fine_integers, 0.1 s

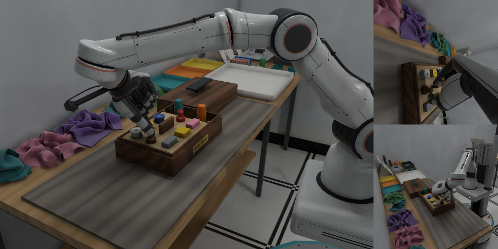R 602 198 122, -38 -32 -86, 62 -78 2, 14, tips 21 41 176, 22 92 178, 9 61 105, -14 58 93, -30 55 85. Camera 150 904 536, 38 -81 -44, -90 -43 1
60184,19811,12232,27073,9343,-7195,1415,2141,4131,17639,2183,9219,17844,905,6134,10516,-1402,5765,9298,-2989,5511,8493

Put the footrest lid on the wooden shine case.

60697,19874,14936,27043,9394,-7193,1421,2162,4181,17639,2139,9205,17835,896,6153,10507,-1410,5777,9283,-2965,5573,8448
